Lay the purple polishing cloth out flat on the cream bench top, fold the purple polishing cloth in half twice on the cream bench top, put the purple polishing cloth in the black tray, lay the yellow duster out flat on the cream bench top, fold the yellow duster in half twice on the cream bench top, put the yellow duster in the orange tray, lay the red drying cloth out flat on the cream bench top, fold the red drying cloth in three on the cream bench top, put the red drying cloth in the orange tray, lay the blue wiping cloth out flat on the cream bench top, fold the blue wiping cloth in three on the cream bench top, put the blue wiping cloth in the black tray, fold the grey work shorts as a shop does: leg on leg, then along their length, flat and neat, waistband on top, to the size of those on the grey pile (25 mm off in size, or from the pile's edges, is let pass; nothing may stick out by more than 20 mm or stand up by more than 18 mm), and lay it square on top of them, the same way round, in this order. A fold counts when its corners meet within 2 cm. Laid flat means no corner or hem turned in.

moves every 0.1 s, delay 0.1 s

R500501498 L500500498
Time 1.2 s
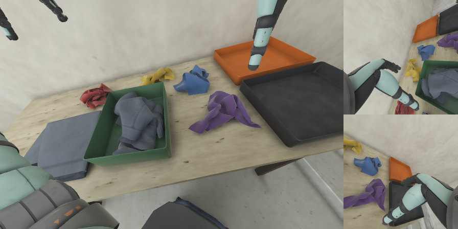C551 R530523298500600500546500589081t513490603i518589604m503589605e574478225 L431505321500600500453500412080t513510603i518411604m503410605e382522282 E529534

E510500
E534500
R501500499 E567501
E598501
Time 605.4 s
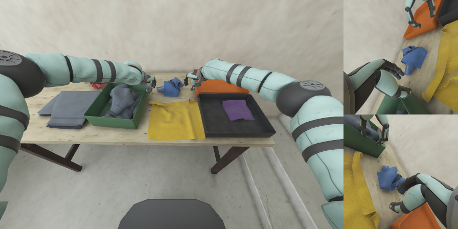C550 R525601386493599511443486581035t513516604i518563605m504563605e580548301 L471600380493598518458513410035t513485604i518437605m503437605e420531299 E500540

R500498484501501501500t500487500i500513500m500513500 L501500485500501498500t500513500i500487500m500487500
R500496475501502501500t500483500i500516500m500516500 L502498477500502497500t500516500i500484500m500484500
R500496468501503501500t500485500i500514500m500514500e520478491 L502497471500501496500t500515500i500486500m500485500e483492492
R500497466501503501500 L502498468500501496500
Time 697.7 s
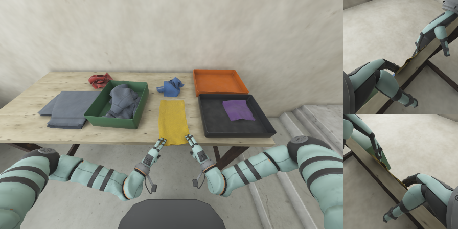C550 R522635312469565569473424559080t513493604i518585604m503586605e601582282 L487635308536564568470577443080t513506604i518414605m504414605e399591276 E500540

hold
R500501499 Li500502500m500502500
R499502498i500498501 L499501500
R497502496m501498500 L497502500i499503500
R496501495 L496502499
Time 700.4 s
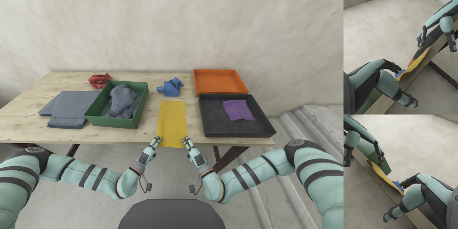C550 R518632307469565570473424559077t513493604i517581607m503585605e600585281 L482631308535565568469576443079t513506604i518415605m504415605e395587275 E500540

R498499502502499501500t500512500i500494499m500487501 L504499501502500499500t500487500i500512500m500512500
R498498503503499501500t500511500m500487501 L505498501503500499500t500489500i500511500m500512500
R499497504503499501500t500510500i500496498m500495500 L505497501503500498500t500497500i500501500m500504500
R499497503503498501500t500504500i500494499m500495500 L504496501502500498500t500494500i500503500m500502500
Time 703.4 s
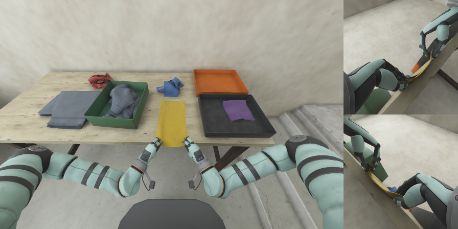C550 R516625310464559573474419552005t513530604i517547605m504549605e599582283 L486625309538559572473581448000t513467605i518455606m504455606e396587276 E500540

Rt500504500i500494499m500495500 Lt500492499m500506499
Rt500505500i500493499m500494500 Lt500493498i499505499m500502499
Rt500506500m500494500 Lt500487496i499509497m500505498
Ri500494498m500493499 Lt501483494i498512495m500506497
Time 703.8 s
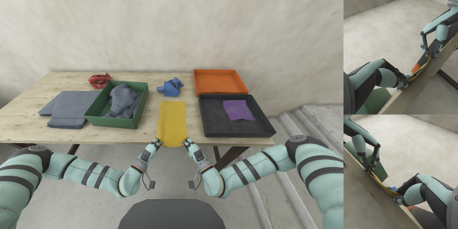C550 R516625310464559573474419552000t513531605i518544606m503544606e599582283 L486625309538559572473581448000t513468606i518456606m503457606e396587276 E500540

Rt500507498i500496499m500496498 Lt501481494i498512495
Rt501513496i499492497m500494497
Rt501517494i498489496m501493496
hold
Ri499490496
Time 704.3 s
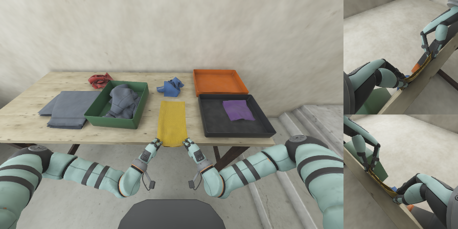C550 R516625310464559573474419552000t513532606i518543606m503542607e599582283 L486625309538559572473581448000t513467606i518456606m502458606e396587276 E500540

hold
hold
R500497502498499499500 L500497503498500501500
R500492505497499498500 L500492507497500502500
R500487508495500497500e502480509 L500487509495501503500
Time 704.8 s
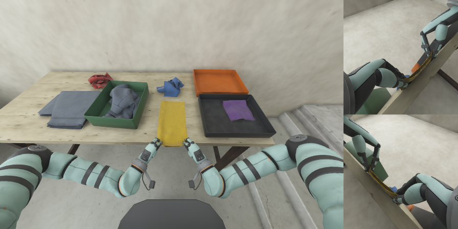C550 R516624311464560572473420553000t513531606i517542605m504542607e600581284 L486624310537560571472580447000t513467606i518456606m502458606e396586276 E500540

R500483511493500497500 L500484511494501503500
R500481512493499497500 L501482513494500503500e498476513
R500480512493499497500 L501482513493500504500
R500481512493499496500 L501482513493501504500
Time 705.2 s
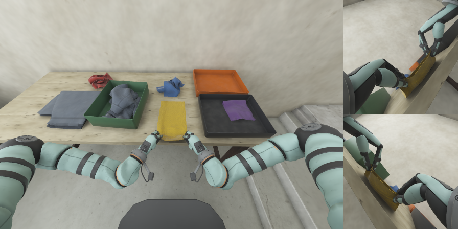C550 R516617315467568566469426560000t513531606i517542605m504542607e601570287 L486617315535567565468574441000t513466606i518456606m502459606e395577281 E500540

R500482511493500496500e501468507 L501481512494501504500
R500484513493500497500 L500483514493500503500
R500486516493500497500 L501486517493499502500
R501487518493500498500 L501487518493499503500e503475510
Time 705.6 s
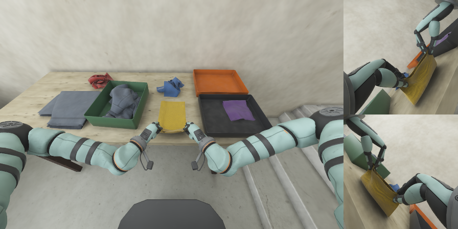C550 R516610321470576558465435568000t513532606i517542605m504542607e602558290 L486610321532576557464565434000t513466606i518456606m502459606e394566285 E500540

R502487519493500498500 L501487518493499503500
R501488519494500498500e497471503 L501487518493499502500
R500488519494500498500 L500487518493499502500
R500489518493500497500 L499487518493499502500e505472505
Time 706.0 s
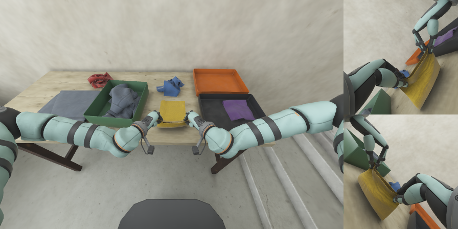C550 R516604329472583549463444574000t513532606i517542605m504542607e602545291 L486603329528583549463556426000t513466606i518456606m502459606e395555288 E500540

R500488518493500497500 L500487518494500503500
R500488518493500498500 L500488518494499503500
R500488518493500498500 L500489518493499502500
R500491519493501497500 L500492519493499502500
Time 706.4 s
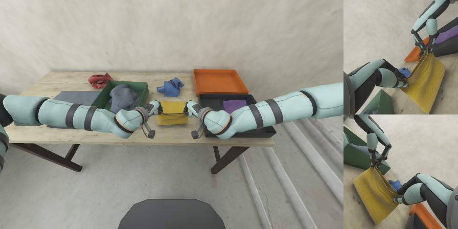C550 R516599338476588540461453579000t513532606i517542605m504542607e600535292 L486598338524588541462547421000t513466606i518456606m502459606e398545290 E500540

R500495519493502497500 L500496519493498503500
R500502518493503498500 L500503519493497503500
R500509517493504498500e482490507 L501509519493496502500e516490509
R500511518492504497500 L501511519492496503500
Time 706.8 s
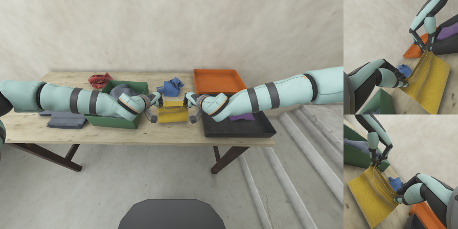C550 R516597346480593530462464585000t513532606i517542605m504542607e595528293 L486597346520593531462536415000t513466606i518456606m502459606e402538293 E500540

R501511518492504497500 L501511520492495503500
R500510518493504497500 L501510519493495503500
R501511518493505497500 L501510518493496503500
R500512518493505497500 L500511518493496502500
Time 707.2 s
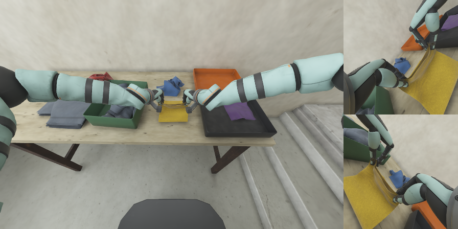C550 R516602354485597520466476591000t513532606i517542605m504542607e586524296 L487601355515597520467524409000t513466606i518456606m502459606e410535296 E500540

R500513518493505497500 L500513518493495502500
R500514518493505498500 L500514518493494503500
R500514517493506498500 L500515517493494503500
R501514515493506497500e477508507 L500516516493494502500
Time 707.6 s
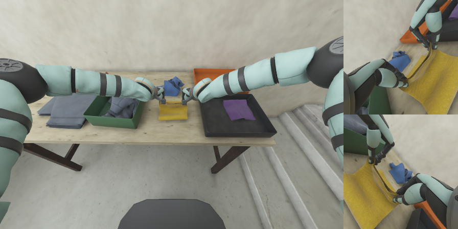C550 R516608362490599509472488595000t513532606i517542605m504542607e575524299 L487607363510599510474512404000t513466606i518456606m502459606e419535300 E500540

R501513515494506498500 L500515515494494502500
R501512512495505499500e488515505 L500512512495496502500
R500509508496503498500 L500509508497497501500
R500505503498502499500 L500504503499498501500
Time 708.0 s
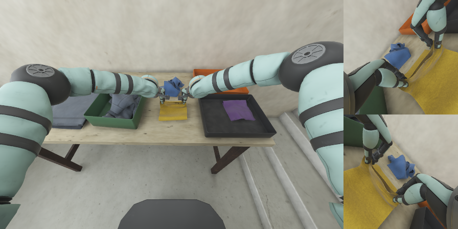C550 R517614369493600500480499598000t513532606i517542605m504542607e567529302 L487614370507600500481501402000t513466606i518456606m502459606e428539302 E500540

L499502500
hold
hold
R501501499 L500501499500500500500
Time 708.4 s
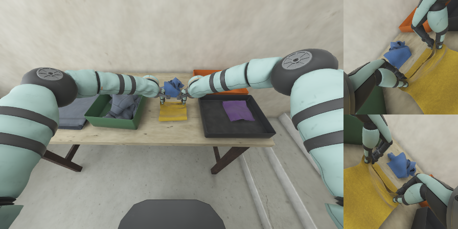C550 R516616370493600498482501598000t513532606i517542605m504542607e566531303 L487616372506600499483500401000t513466606i518456606m502459606e430541303 E500540

R501502500499500500500 L500502499499500500500
R501504502498500500500 L500504501498500500500
R501506504497501499500 L500506503497499500500
R501508506496501499500 L500508505496499500500
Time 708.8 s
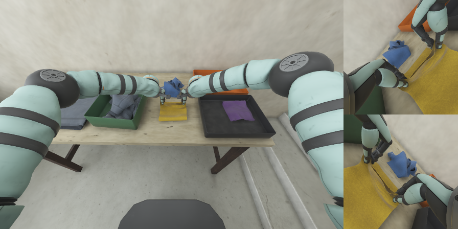C550 R517617371494600496482503598000t513532606i517542605m504542607e565532303 L487617372507600496483498401000t513466606i518456606m502459606e431542303 E500540

R500510507495501500500 L499509506495499500500
R500510507495501500500 L500509505495499500500
R500509507496501500500 L500508505495499500500
R500508505496501500500 L500508505496499500500
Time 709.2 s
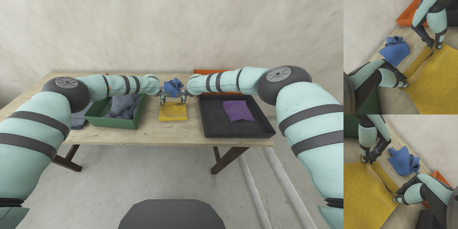C550 R517621375494599487484512598000t513532606i517542605m504542607e563542304 L487621375507599487485489402000t513466606i518456606m502459606e436548304 E500540

R500507504496501499500 L499507504497499500500
R500506503 L499505503497500500500
R500503501499500500500
hold
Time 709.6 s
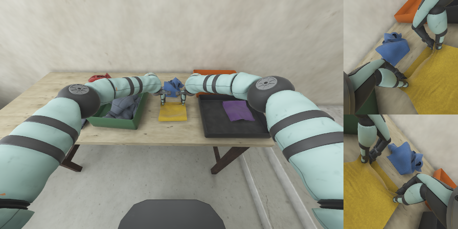C550 R517623376495598483485516598000t513532606i517542605m504542607e561546304 L487623377507598483485484402000t513466606i518456606m502459606e439552304 E500540

hold
hold
hold
R500500500 L500501500
R500500501 L500501502
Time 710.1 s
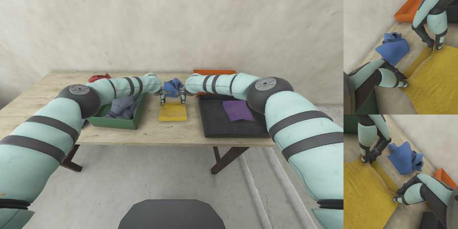C550 R517624376494598483485516597000t513532606i517542605m504542607e561547305 L487623377507598483485485402000t513466606i518456606m502459606e439552304 E500540

hold
hold
hold
hold
hold
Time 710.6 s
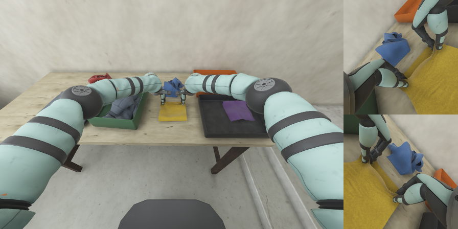C550 R517623377495598483485516597000t513532606i517542605m504542607e560548305 L487623378507598483485485402000t513466606i518456606m502459606e440553304 E500540

L500499499
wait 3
R500500499t501514495i500493497m500495497 Lt501485495i499511496m501503498
R500499499t501504498i500502500m499503499 L499500499t500496498i500501499m501495499
R500499500t500493499i500512501m499512499 L499499500t500509499i500489501m500486500
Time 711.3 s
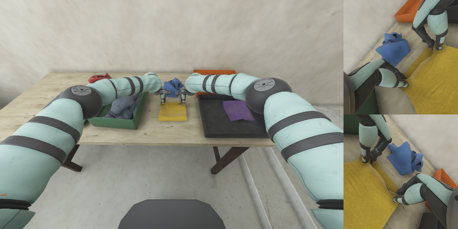C550 R517623377495598483485516597000t513532606i518542605m504543607e560548305 L487623378507598483485485402000t513466606i518456606m503458606e440553304 E500540

R500499500t500489499i500516501m500515499 L500499500t500512498i500486500m501486499
R500499500t500489499i500517499m500512499 L501499500t500513498i500483499m501489500
R500499500t500493500i500508499 Lt500508499i500490498
Rt500498500i500502499m500502500 L500500499t500503500i500497499
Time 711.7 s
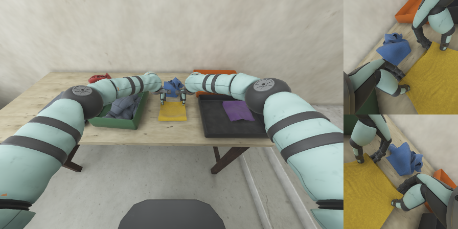C550 R516623378494598483485516597023t513522604i518558606m503557605e560548304 L487622378507598483485485402022t513478604i518443606m504444605e440553304 E500540

hold
hold
hold
R501498499501500500500 L500497500501500501500
R501495500502499500500 L500494501502500501500
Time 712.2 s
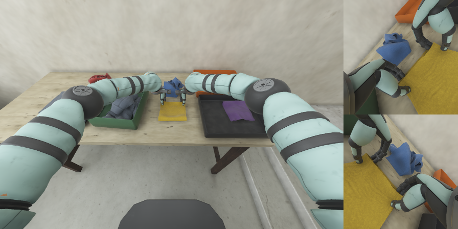C550 R516623378495598483485516597025t513521605i518558605m503558605e560548304 L487622379507598484485485402025t513479604i518442606m504442605e441553304 E500540

R501492501504499500500 L499492501504501500500
R500490501505499500500 L499490501505501500500
R501489500504498500500 L499489501504502501500e496489502
R502489500504497500500e506488500 L498488501504502501500
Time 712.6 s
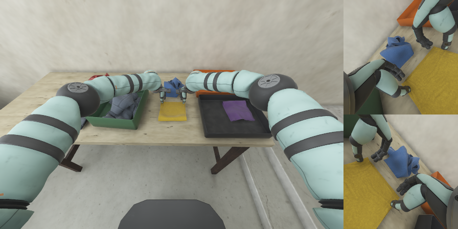C550 R517619379495599488483511598025t513521605i518558605m503558605e561545304 L487619380506599489484490402025t513479604i518442606m504442605e439550304 E500540

R504489495505495500500 L495487495505504500500
R507486489506492500500 L491485488506507500500
R507487484505489500500 L488486483506509500500
R507488484505489500500 L487485483506509500500
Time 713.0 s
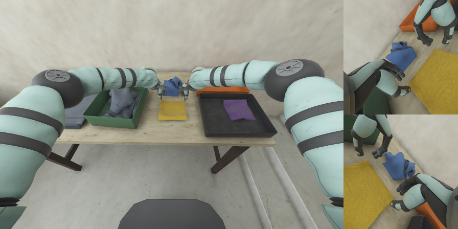C551 R519613376495600495475503597025t513521605i518558605m503558605e567535303 L484612377505600496478497403025t513479604i518442606m504442605e432541303 E500540

R506489485505489500500 L487486483506509500500
R506489484505489500500 L487487482506509500500
R507488483505489500500 L487487482506509500500
R506488484505489500500 L487486483506509500500e476488489
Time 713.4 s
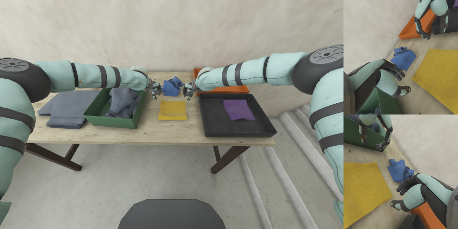C550 R522607371496600503459495591025t513521605i518558605m503558605e576528300 L479605371504600506465507407025t513479604i518442606m504442605e418534299 E500540

R505490486504491500500 L490489486504507500500
R504494490502494500500 L493493490503505500500
R502498494501497500500 L496497495
L499500498500501500500
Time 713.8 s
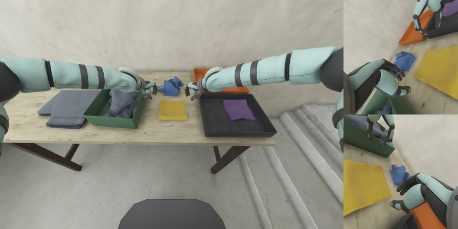C550 R524602366495599509447490584025t513521605i518558605m503558605e583524297 L474599365505599513455514412025t513479604i518442606m504442605e409530295 E500540

hold
hold
R500502497499497500500t500497500i500502500m500502500 L502505500499498500500
R499504495499493499500t500492500i500508500m500508500e497498500 L505509502497495501500
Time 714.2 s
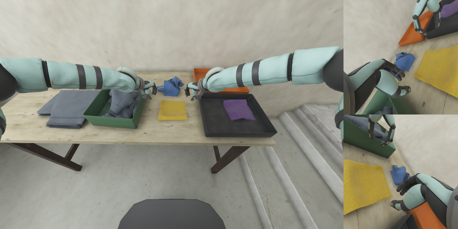C550 R524602365495599509446490584025t513521605i518558605m503558605e584524297 L474599365506599513454514412025t513479604i518442606m504442605e409530294 E500540

R499505493499490499500t500487500i500513500m500513500 L509513505496493501500
R498506491498488499500t500483500i500516500m500516500 L513516505495491501500
R497508490498486498500t500484500i500515500m500515500 L514519505494490502500
R498507490498486498500i500510500 L514518506494490502500
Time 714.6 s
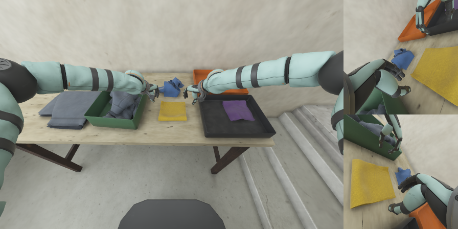C550 R523605363495600506435492576050t513509605i518571605m503571606e585527297 L478606368504600507463508407025t513479604i518442606m504442605e416533299 E500540

R498507490498486499500 L514518506494490502500
R498507490498485499500 L512517505495491502500
R497506491498485499500 L509515503497493502500
R496506493499486499500 L506512502498495501500
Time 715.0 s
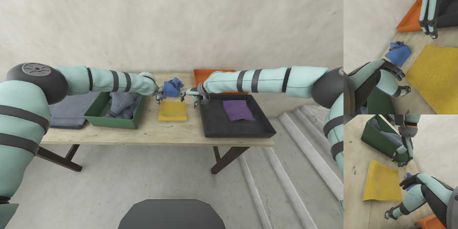C550 R522608359497600502420496559070t513498605i518581605m503581606e590537297 L483614370500600497477498403025t513479604i518442606m504442605e428538302 E500540

R495507493500486498500 L503512501498496500500
R495507493500486498500 L502512500499496500500
R495507493499486499500 L502510501499497500500
R496506493499487499500 L502509502499498501500
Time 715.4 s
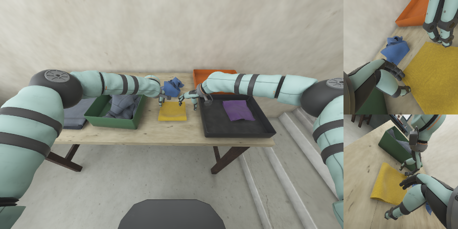C550 R521611356499600501409499540070t513498605i518581605m503581606e590545298 L485619371500600494484494401025t513479604i518442606m504442605e433543303 E500540

R497505495500490499500 L500508503
R497504497500493500500 L499506504500499500500
R497504497500494500500 L498503505
R497504497500494500500 L498503505
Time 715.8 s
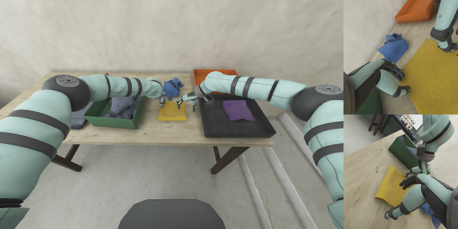C550 R519613355500600500403500525070t513498605i518581605m503581606e588549298 L485622373499600493486493401025t513479604i518442606m504442605e436546304 E500540

R496503498500494500500 L499504505
R496503498500494500500e494502503 L499504506
R498503498500496500500 L499503505
R498502498500497500500 L499502502
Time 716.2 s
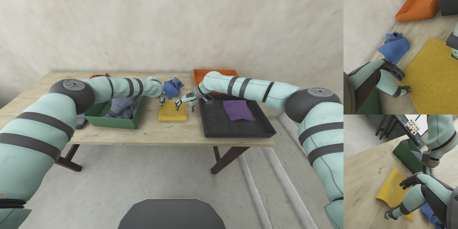C550 R518614354500600500401500516070t513498605i518581605m503581606e586551299 L485623376499600493487492401025t513479604i518442606m504442605e437549304 E500540

hold
L500500499
hold
hold
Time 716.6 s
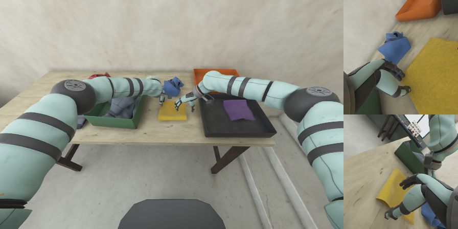C550 R517614353500600500401500513070t513498605i518581605m503581606e586551299 L485623376499600493487493401025t513479604i518442606m504442605e438549304 E500540

hold
L500501499
L500502498
L499502498
L499502499
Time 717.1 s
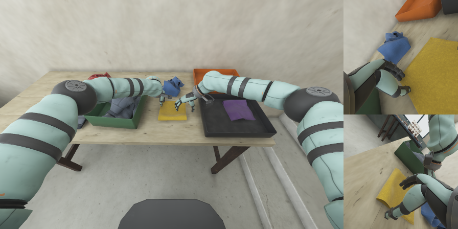C550 R517614353500600500401500513070t513498605i518581605m503581606e586551299 L485624376499600493487493401025t513479604i518442606m504442605e438549304 E500540

L500503499
hold
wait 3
R498501499500499500500 L499499498
R497502499501497500500 L499495498
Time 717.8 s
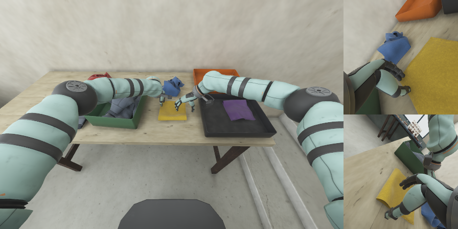C550 R517614353500600500401500513070t513498605i518581605m503581606e586551299 L485624377499600493487493401024t513479604i518442605m504442605e438550304 E500540

R495502499501496500500 L500489499
R494503499500496500500 L499484498501500500500
R493504499500496500500 L494482494503503499500
R491504499501497500500 L489481490504506498500
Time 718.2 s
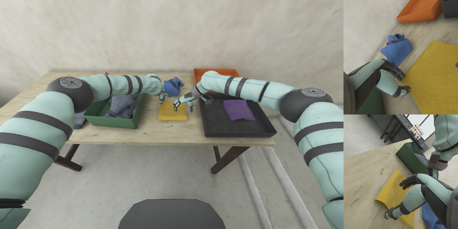C550 R515615353500600500400500508070t513498605i518581605m503581606e583553300 L485619376499600494487494401025t513479604i518442606m504442605e436546304 E500540

R490503498501498499500 L487481488505507498500
R490503498 L486481487506507498500
R491502499500499500500 L486480485506508498500
R491502499500498500500 L486480484506508498500e471482489
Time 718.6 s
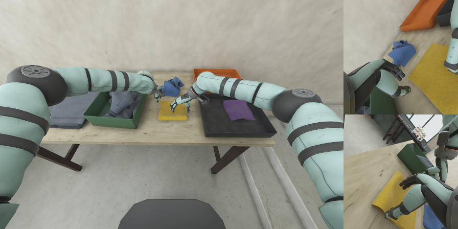C550 R512616353501600501400501504070t513498605i518581605m503581606e580554301 L480611372502600502477502403025t513479604i518442606m504442605e424538301 E500540

R490502499 L486480484506508498500
R490502500500499500500 L487481485506508498500
R490502499500498501500 L487481485506508498500
R491503499 L487481485506508498500
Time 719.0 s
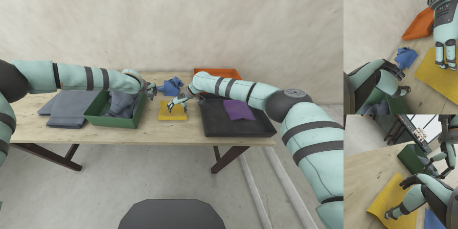C550 R507617353501600500400501502070t513498605i518581605m503581606e576555302 L474601366505599512465513407025t513479604i518442606m504442605e410531296 E500540

R491503499501499500500 L488481485506508497500
R492503499 L488482485506508497500
R493502499500499500500 L490486487504506498500
R495501498 L492491491503504499500
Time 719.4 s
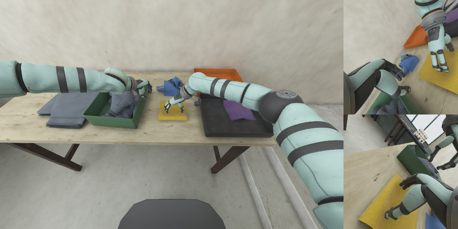C550 R503618353500600501400500500070t513498605i518581605m503581606e573556302 L469593360511597521455523414025t513479604i518442606m504442605e399529288 E500540

R498501498 L496496496
L500499498500501500500
hold
hold
